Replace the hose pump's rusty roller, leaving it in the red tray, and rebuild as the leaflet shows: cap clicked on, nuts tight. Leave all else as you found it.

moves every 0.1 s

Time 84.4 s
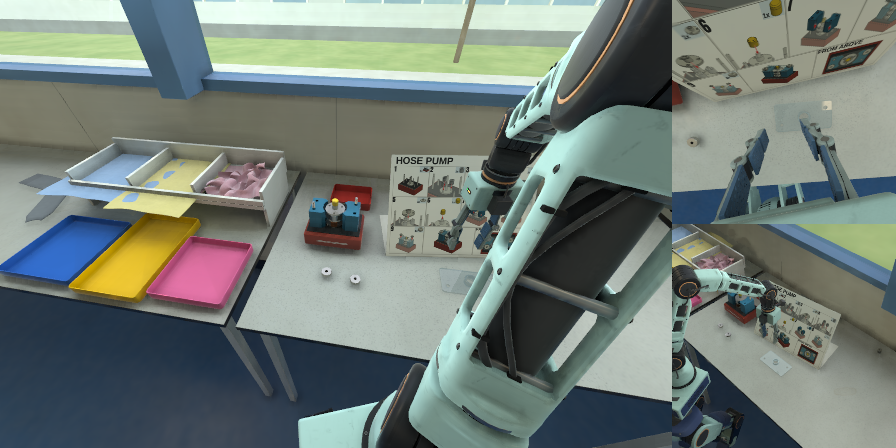C543 R576617364500600500600500506063e545508291

R447475524499478500500
R445482525500477501500
R445489527500477501500
R444493527500476500500
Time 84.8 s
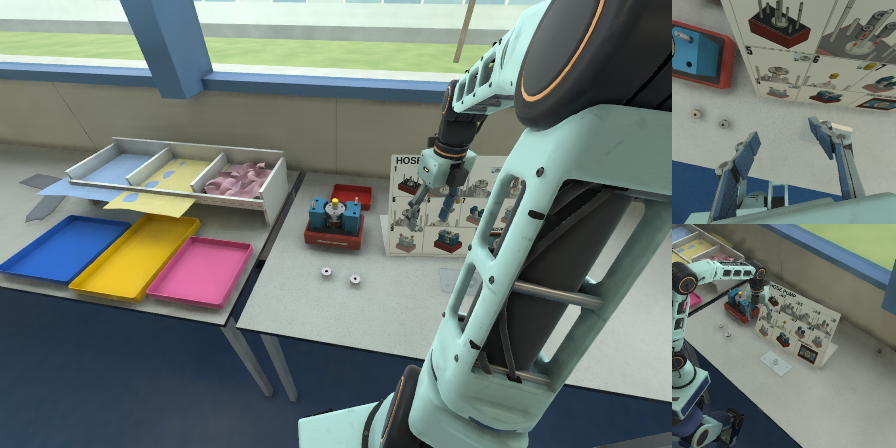C543 R553610374501600500592499540084e539507293

R442496527500476500500
R443499526500477501500
R443500526500476501500
R443501527500476500500e496512526
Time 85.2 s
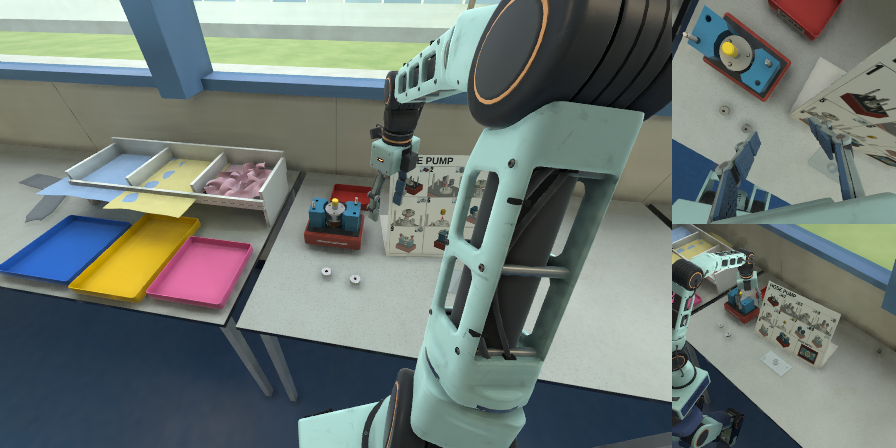C543 R528609385501600500572500570084e536510301

R443500526500476500500
R442500527500476501500
R442500527501476501500
R444501526501476500500
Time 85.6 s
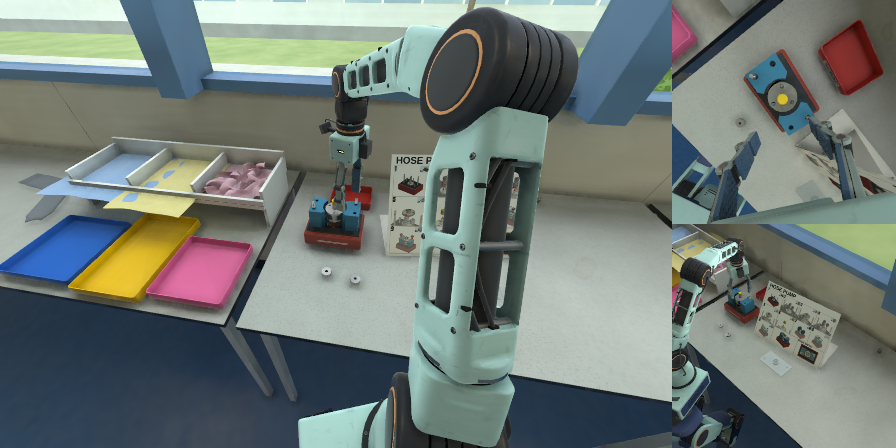C543 R503609397500600500543500590084e532517314

R445502525500477500500
R450503523500480501500
R465506517501486501500
R480507510501491501500
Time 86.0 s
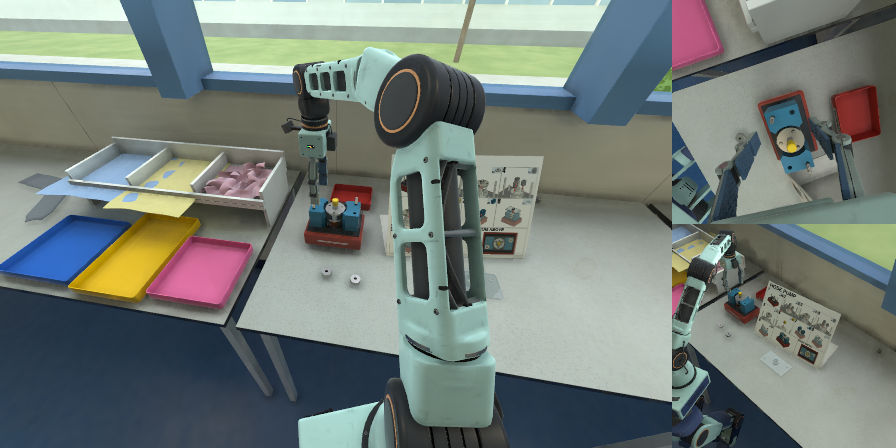C543 R485611405501600499518501598084e524527327

R491505504
R497502501501499500500
R500500500
hold
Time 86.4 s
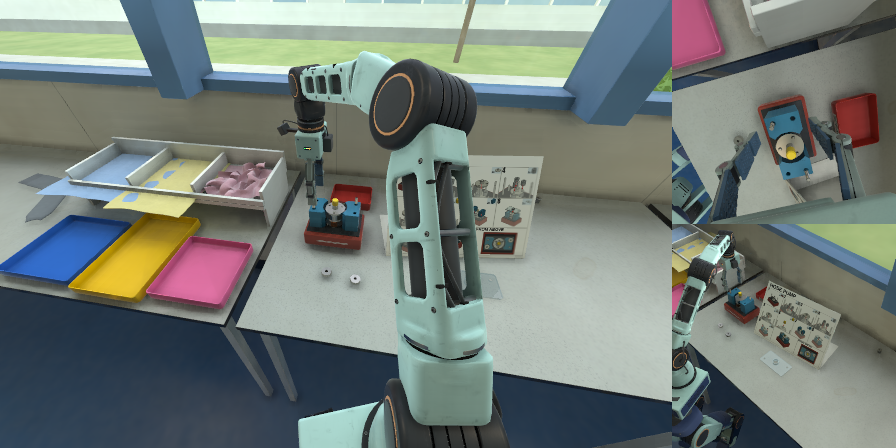C543 R483611406501600500515500599084e523528328

hold
hold
R500507499
R501516498
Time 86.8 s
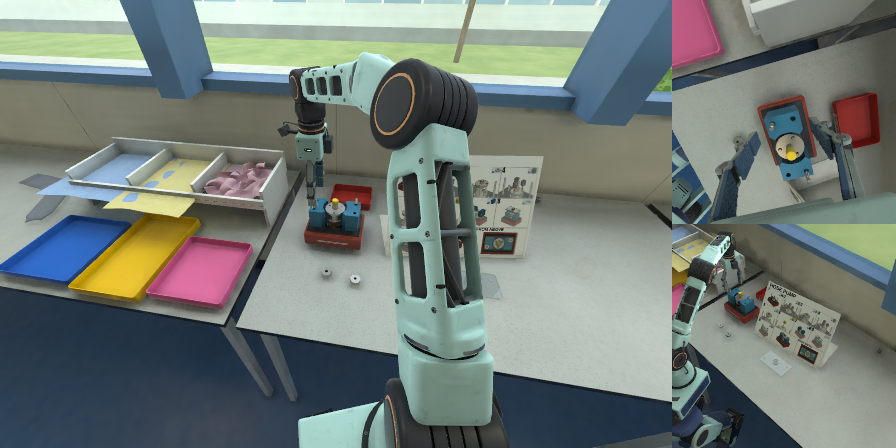C543 R483613406500600500516500599084e523528328

R501526499
R501530500
R500526500
R500517500
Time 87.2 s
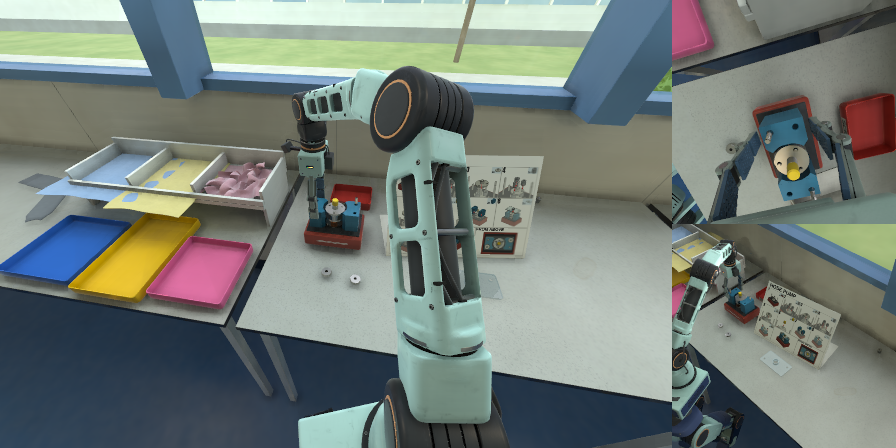C543 R484624405500600500516500599084e524530330

R500509500
R500505500
hold
hold
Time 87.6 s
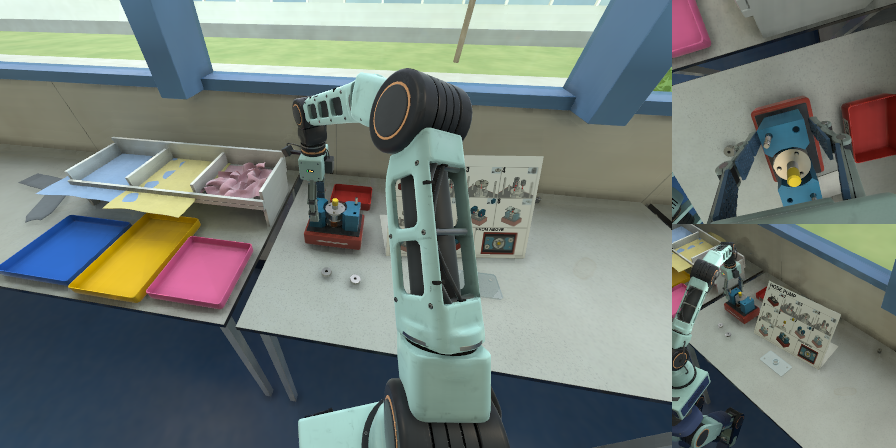C543 R484626405500600500516500599084e524531331

R500500500500500500471
hold
hold
hold
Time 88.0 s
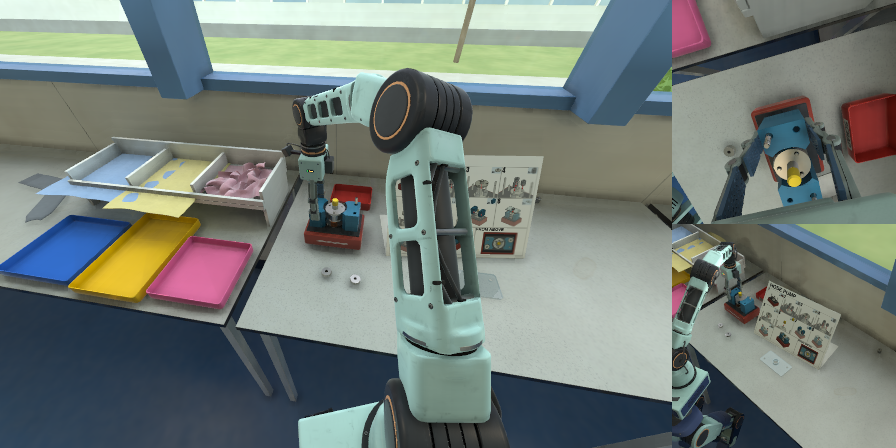C543 R484626405500600500516500599067e523531331

hold
hold
R500499500
R500493500
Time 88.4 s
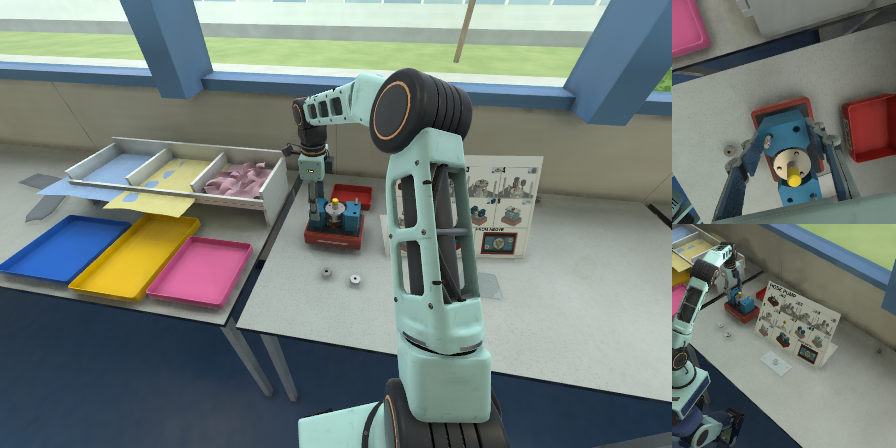C543 R484626405500600500516500599067e524531331

R500484500
R499472500
R499463500
R500460499
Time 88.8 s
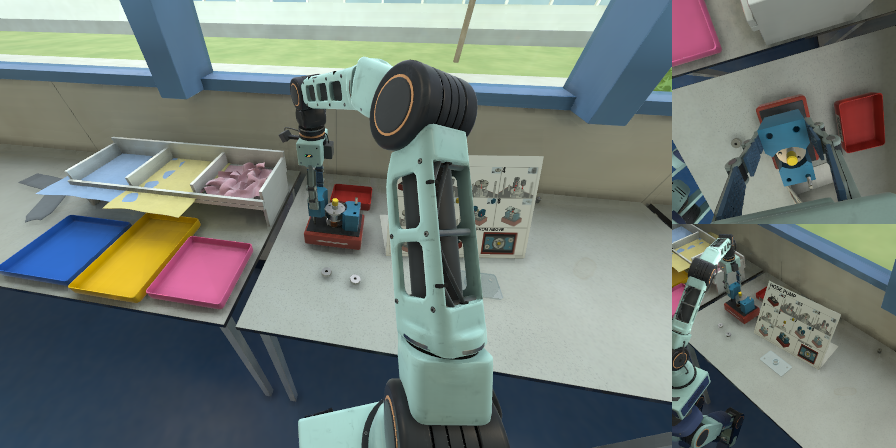C543 R484614405501600500516500599067e523528328

R500461499
R500469500
R500477500
R500488500
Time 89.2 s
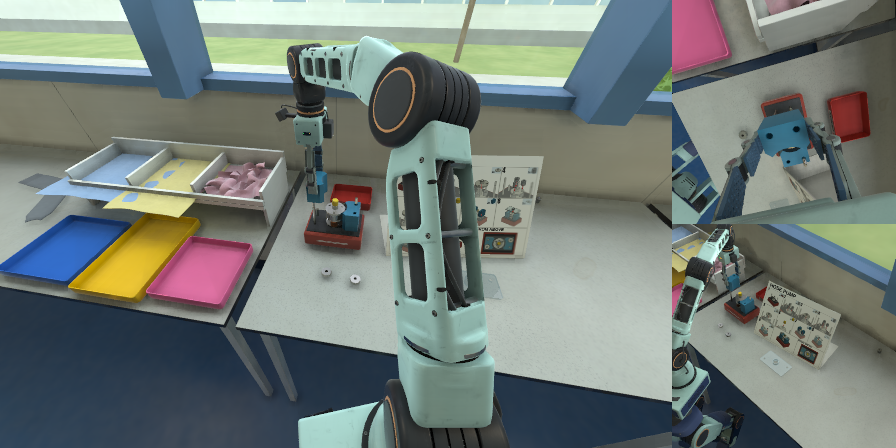C543 R484602405500600500516500599067e522526326

hold
hold
hold
R506497496
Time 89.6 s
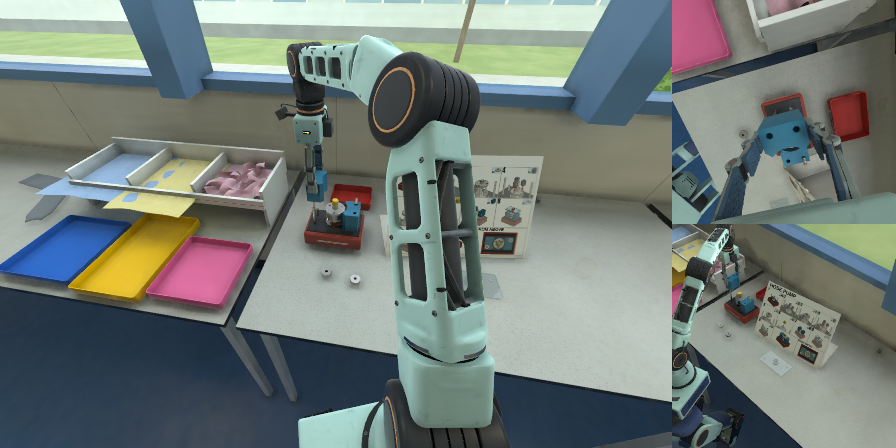C543 R484602405500600500516500599067e522526326

R514496491
R527495483
R537497475
R545498470
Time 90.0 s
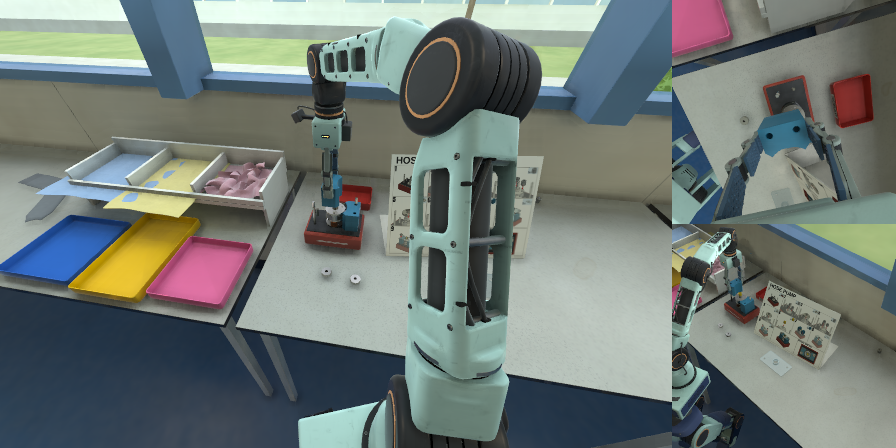C543 R497600397500600501516499599067e529519317

R547499468e522478464
R548499467499500500500
R549499467
R549501467
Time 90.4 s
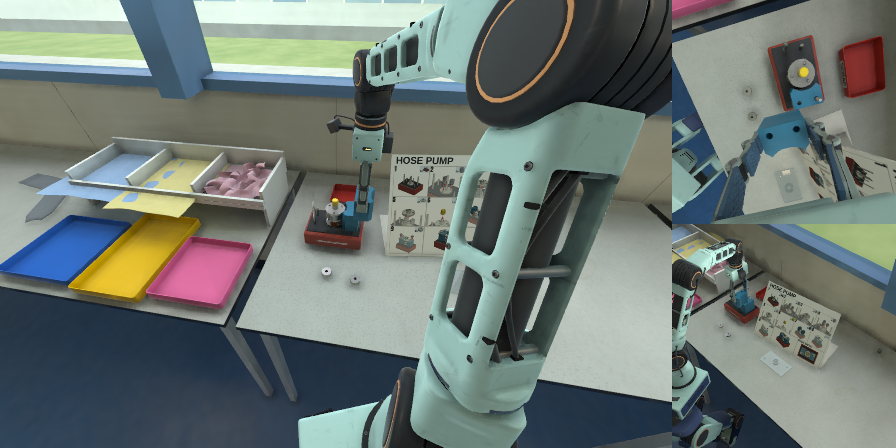C543 R518601383499600501515499599067e536510300

R548504468
R549508468
R547511468
R545517470
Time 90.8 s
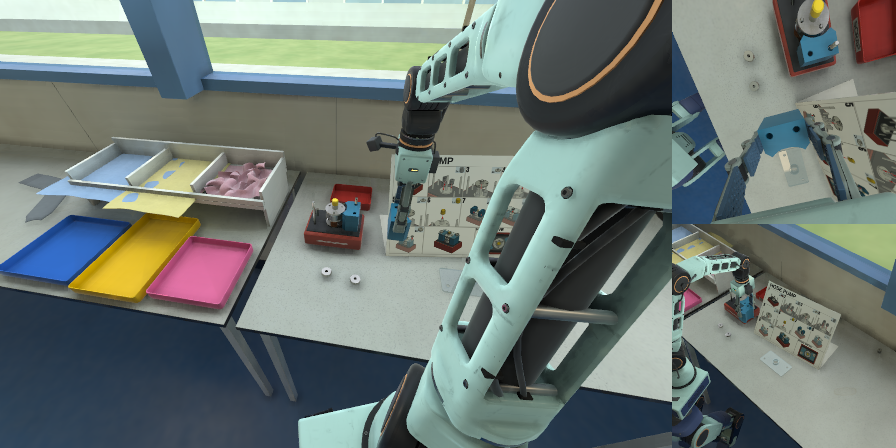C543 R539605369500600501516499599067e536505287

R543523472
R540532474
R534538478
R526546483
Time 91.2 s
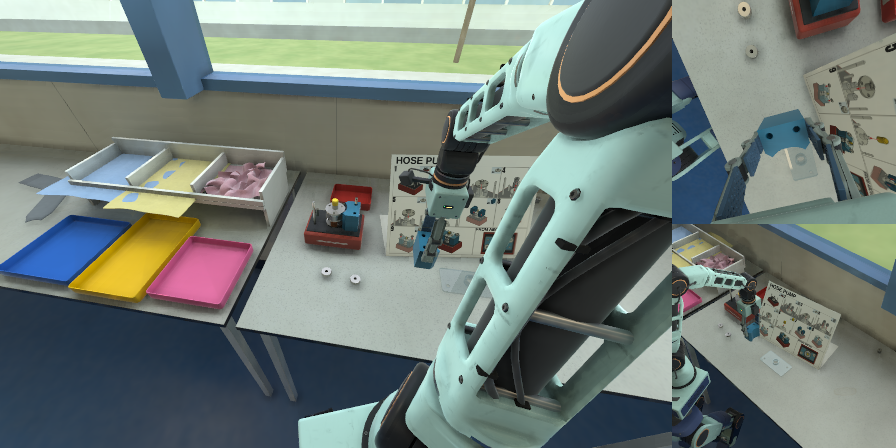C543 R555620359500600500516500599067e538504284

R518550488
R510546493
R504536497
R500525500
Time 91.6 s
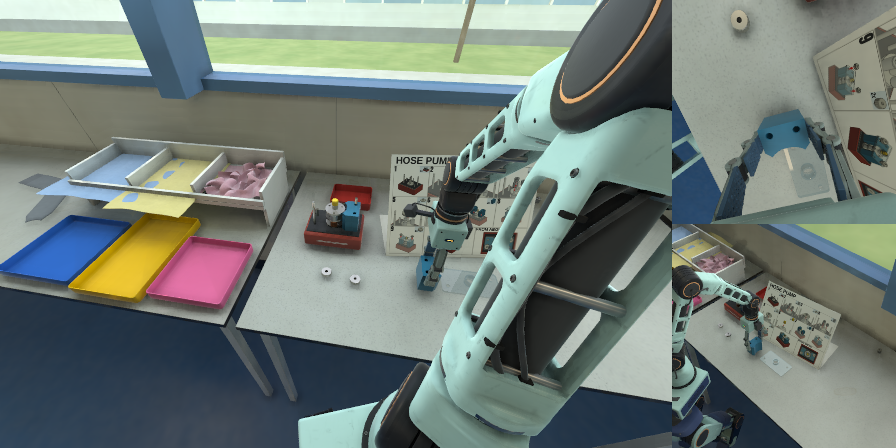C543 R558639356500600500516500599067e546508292

R500517500
R500509500
R500503500
R500502500
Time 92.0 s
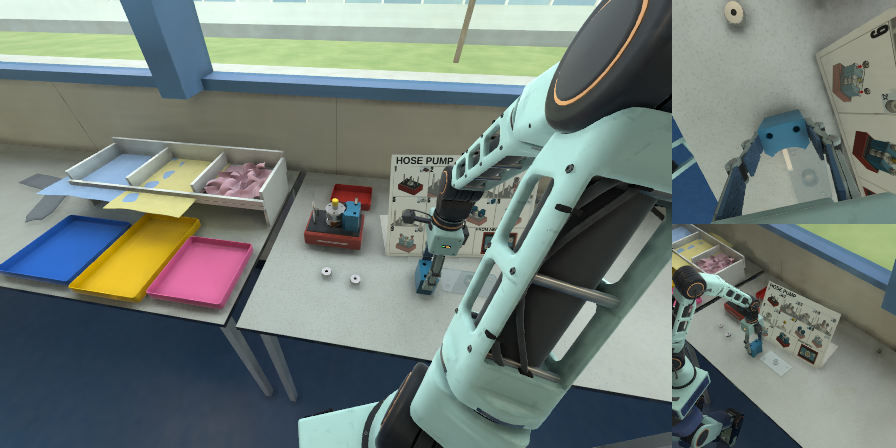C543 R559642356500600500516500599067e547509295

hold
hold
R500500500
R500500500500500500517
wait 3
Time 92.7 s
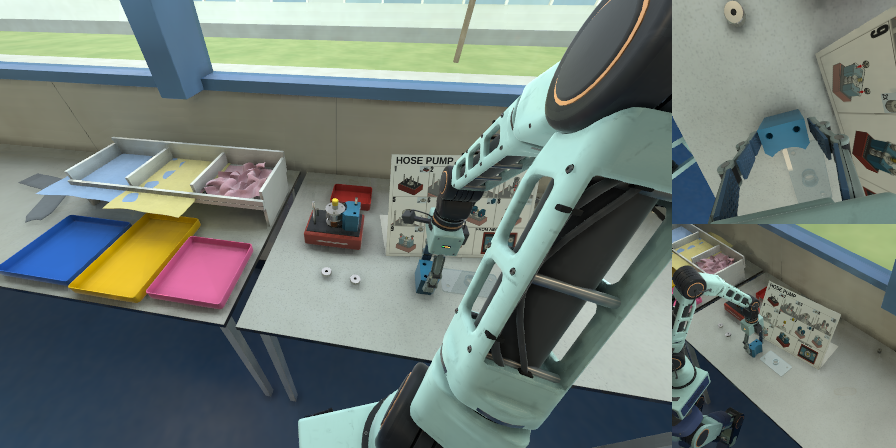C543 R559642356501600500516499599084e547509294

R500498500
R500491500
R499481500
R498469501
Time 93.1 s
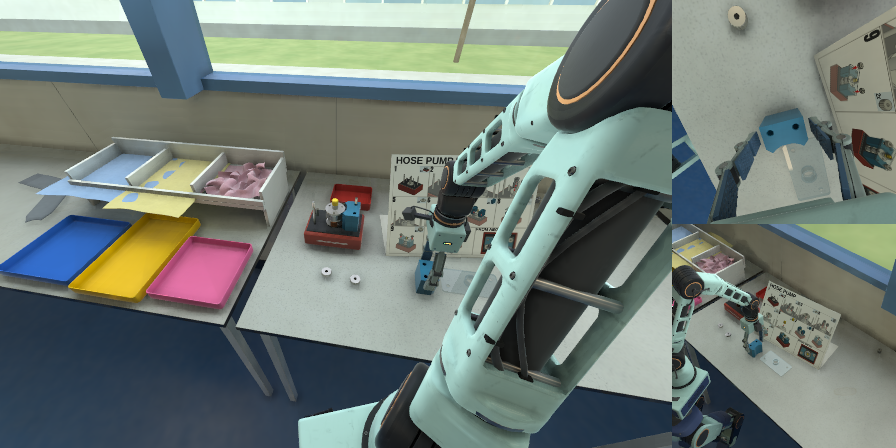C543 R558638356501600500515499599084e546508292

R495459504
R486454513
R475454524
R465463533499500501500
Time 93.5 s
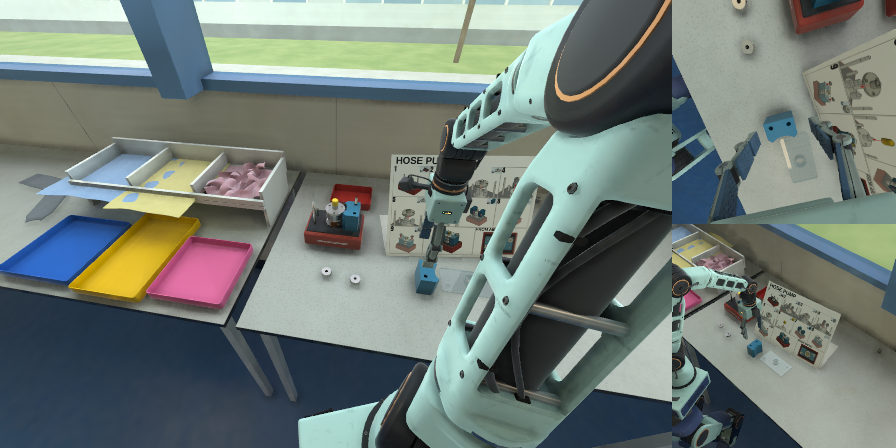C543 R553619361501600501516499599084e539505286

R459473539
R456483541
R454488543500500500500
R454493544e503516538
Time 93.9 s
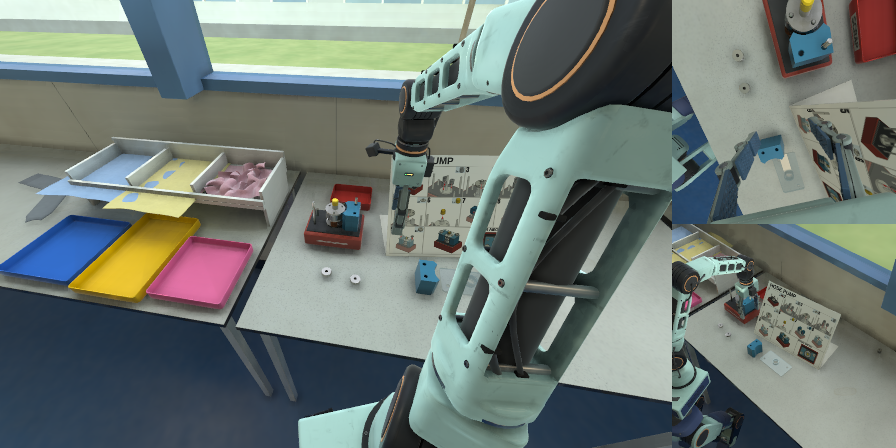C543 R534610378500600500516500599084e539508296

R454497545
R456500542
R459502538
R470505528
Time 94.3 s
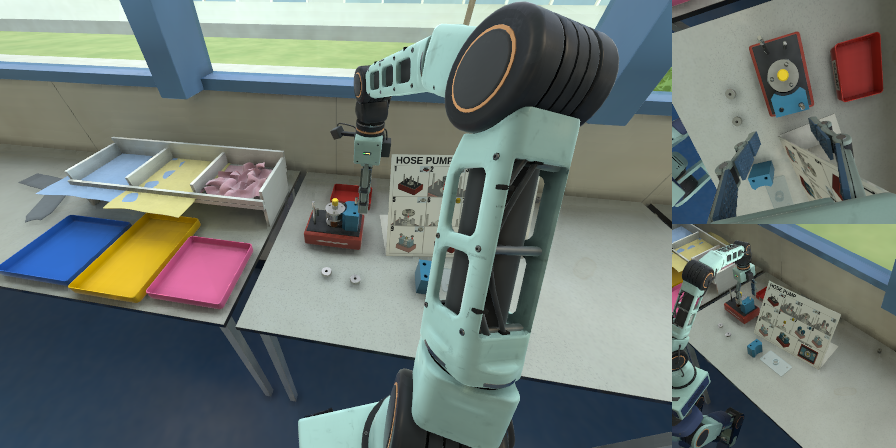C543 R515609397500600499516501599084e537517315

R483508517
R494505507
hold
hold
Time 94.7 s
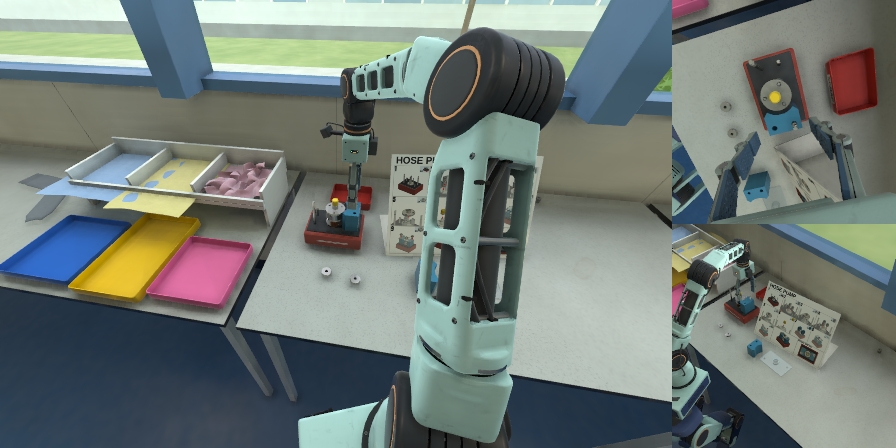C543 R511611401500600500516500599084e535521319

hold
R500508499
R500516499
R500525500
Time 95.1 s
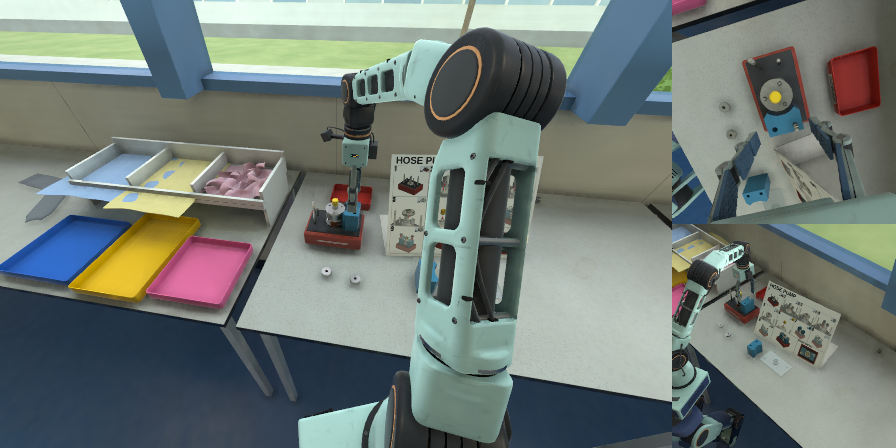C543 R511614401500600500516500599084e536521320

R500530500
R500525500
R500518500
R500509500
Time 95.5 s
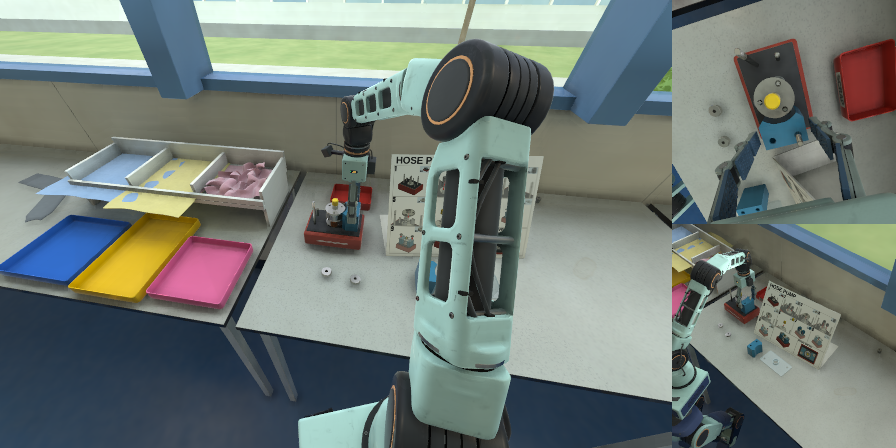C543 R511625401500600500516500599084e536523322

R500505500
hold
hold
R500500500500500500471
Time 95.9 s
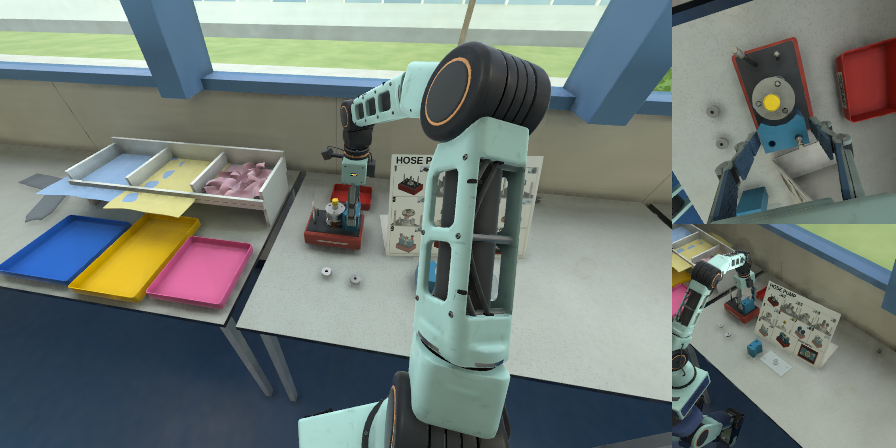C543 R511626401500600500516500599084e536524323

hold
hold
hold
hold
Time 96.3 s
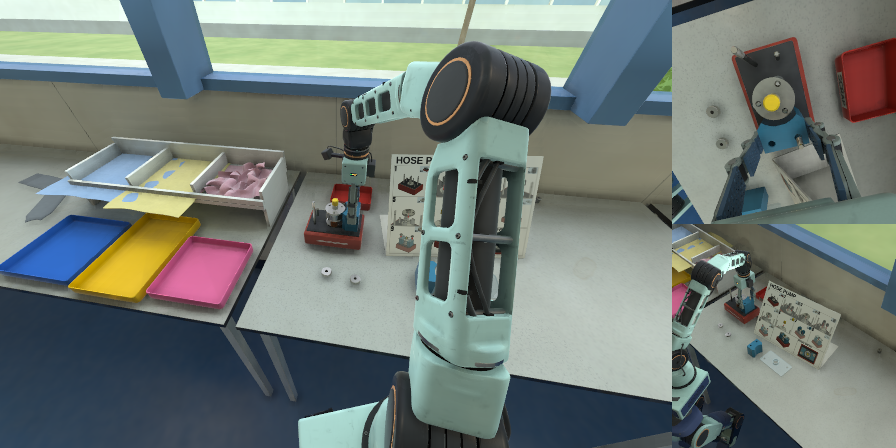C543 R511626401500600500516500599067e536524323

hold
R500498500
R500492500
R500483500
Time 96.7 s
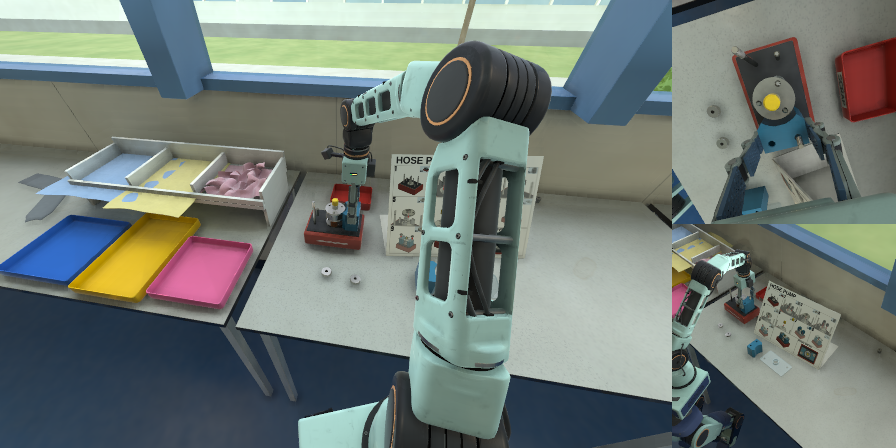C543 R511625401500600500516500599067e536523322

R500472500
R500464500
R499460499
R499462499
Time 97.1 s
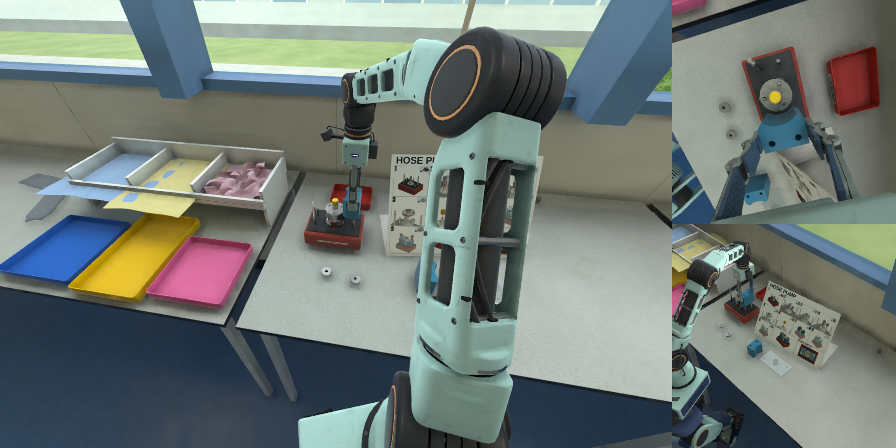C543 R511611401500600500516500599067e535520318

R500470500
R500478500
R500488500
R500496500
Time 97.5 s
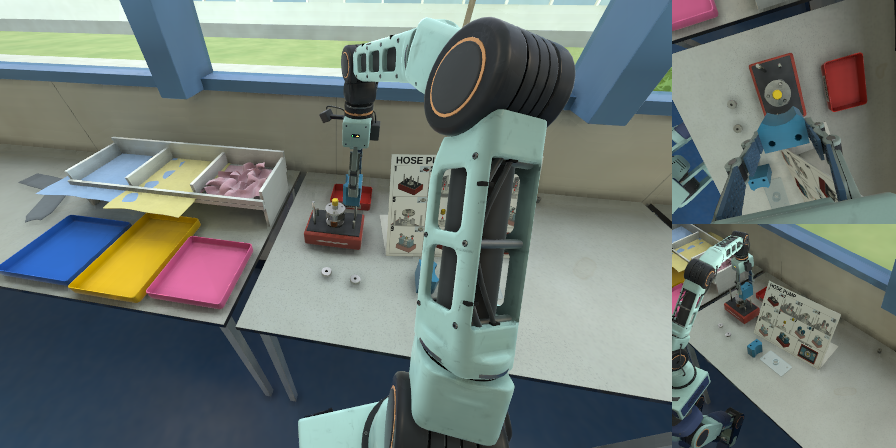C543 R511601401500600500516500599067e535519317

hold
hold
R503497494
R508495485
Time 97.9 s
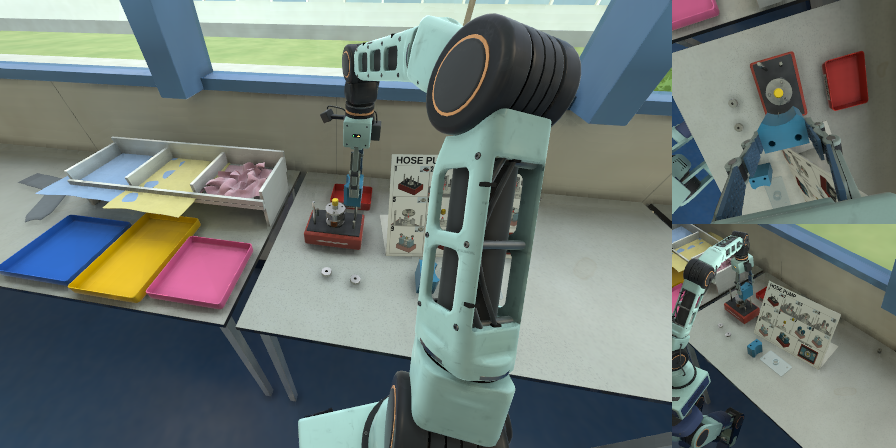C543 R512601399500600500516500599067e535518316

R516494471
R524497459
R528501452
R529505449
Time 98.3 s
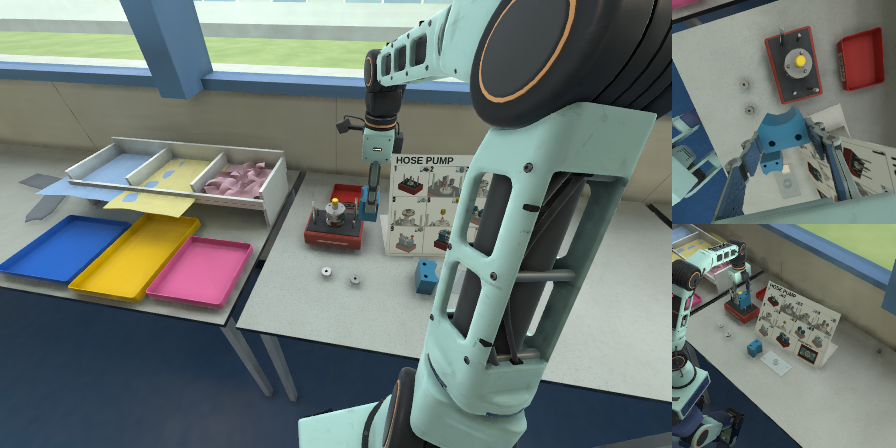C543 R522601381500600501516499599067e536509299

R528511450
R528519451
R525529457
R520538464
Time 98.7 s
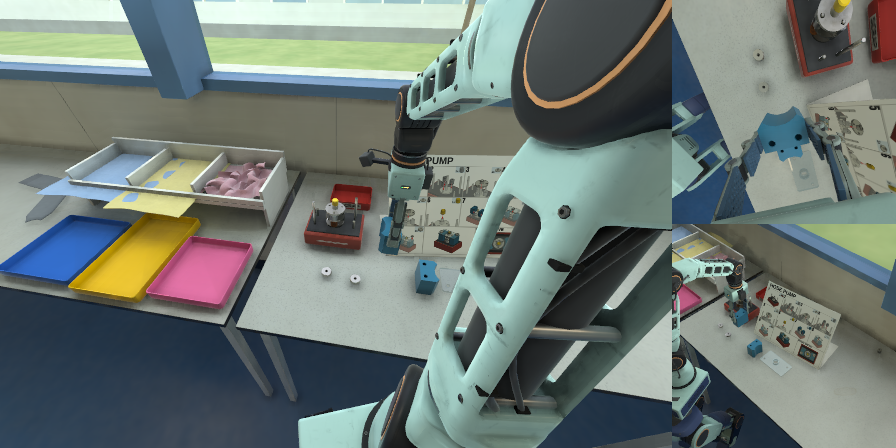C543 R533611362500600501516499599067e533503282

R513543477
R508544488
R503539495
R501532498
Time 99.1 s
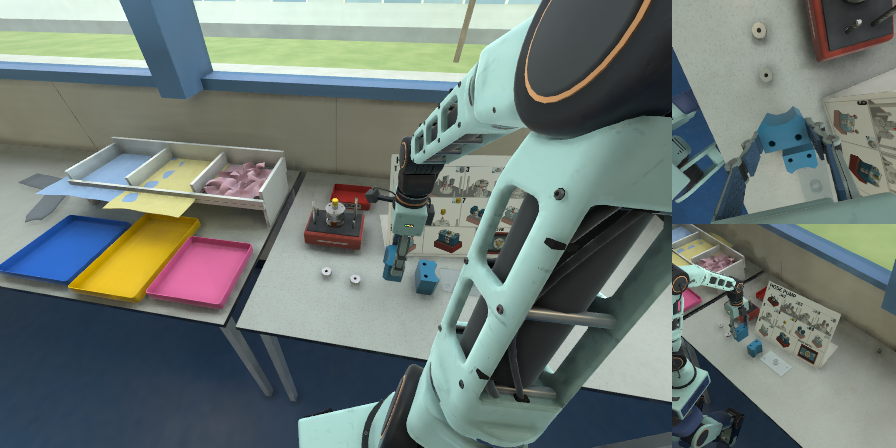C543 R536629356500600500516500599067e535504286

R500527500
R500526500e512506517
R500522500
R501516500
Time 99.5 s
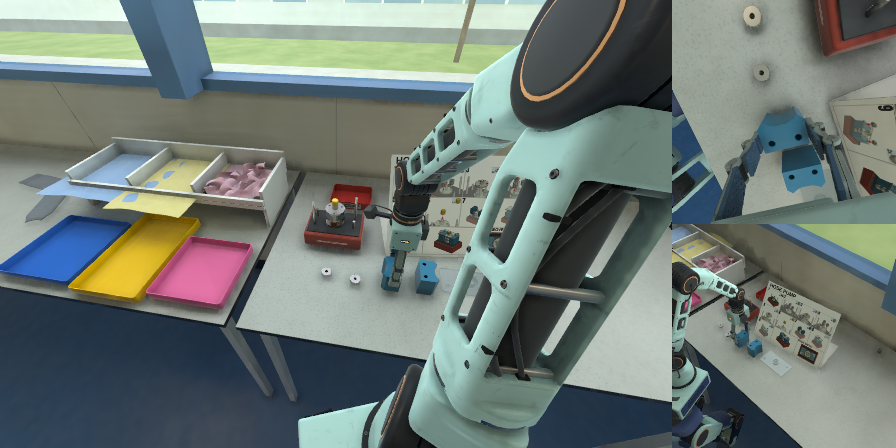C543 R536640356500600500516500599067e540507293

R500510500
R500505500
hold
hold
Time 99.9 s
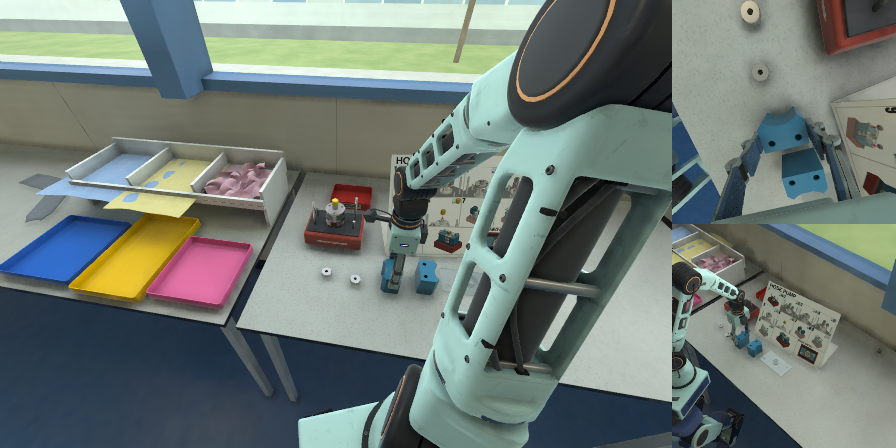C543 R536642357500600500516500599067e541508296

R500501500500500500516
hold
hold
hold
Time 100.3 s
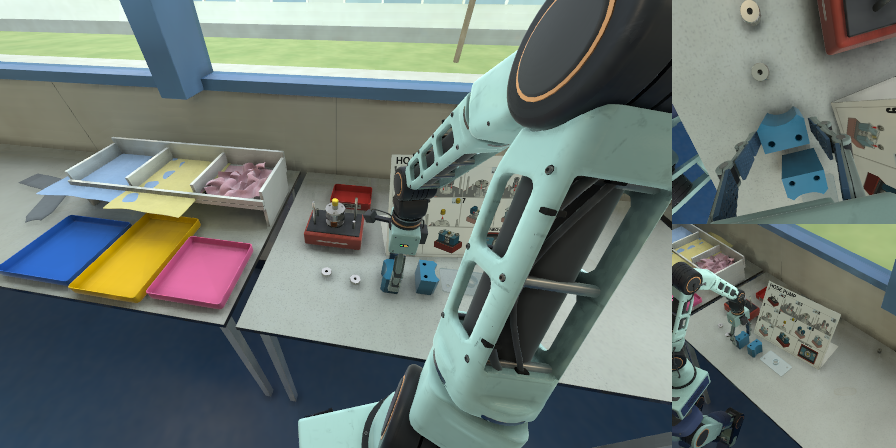C543 R536642356500600500516500599083e541508296

hold
hold
R500495500
R500487500
R499476500
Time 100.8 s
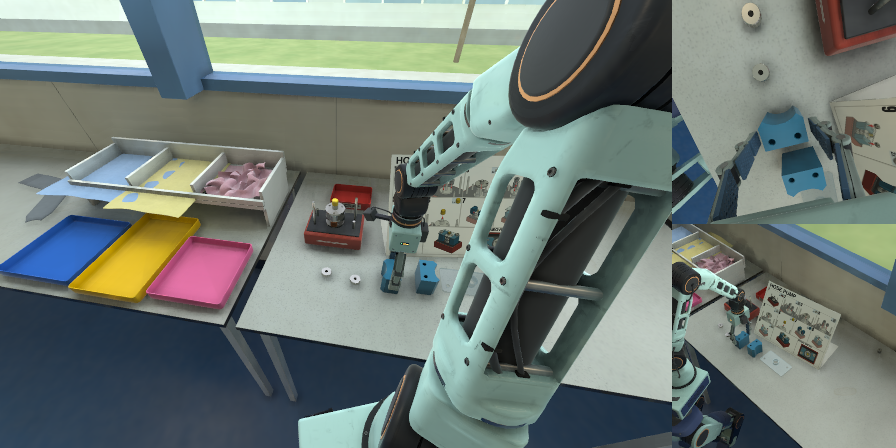C543 R536640356500600500516500599083e540507294

R498465501500501500500
R493456508500508500500
R485452518500518500500
R476456529500527500460
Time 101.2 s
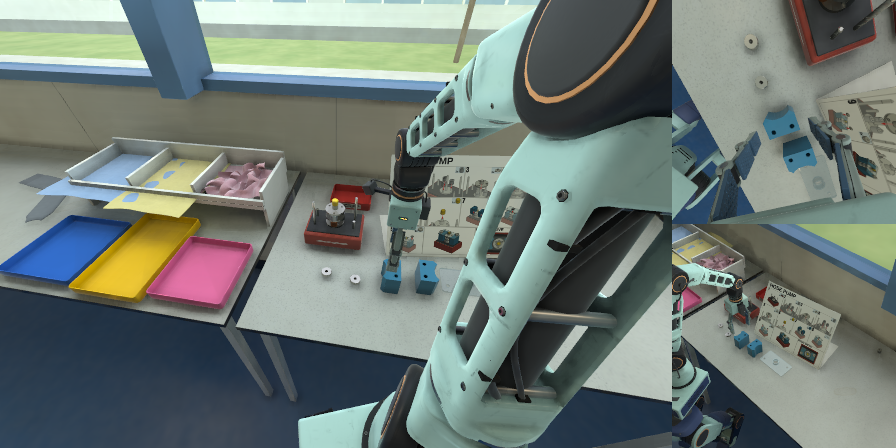C543 R533622360500600501528499596083e535504286

R468466537499535501460
R464477543499541501460
R462485547500545500460
R460490548501546500468
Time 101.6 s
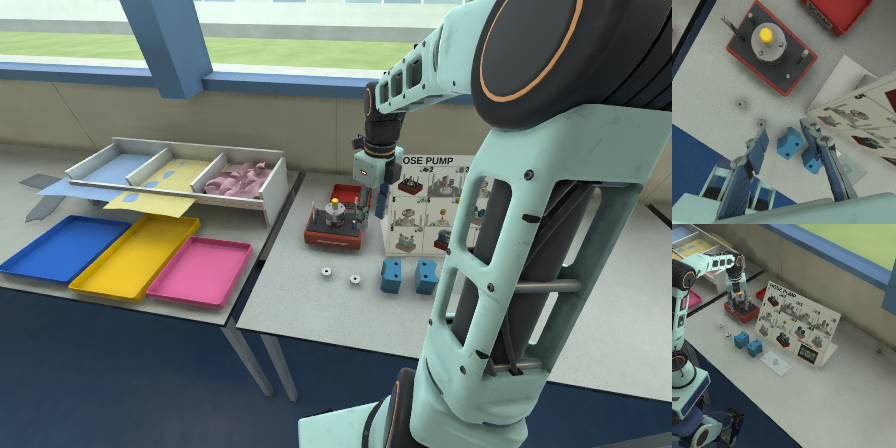C543 R518610378500600500577500564049e533508297

R460495548501546500500
R462499545501544500500
R465502541501540500500
R472504533501531501500
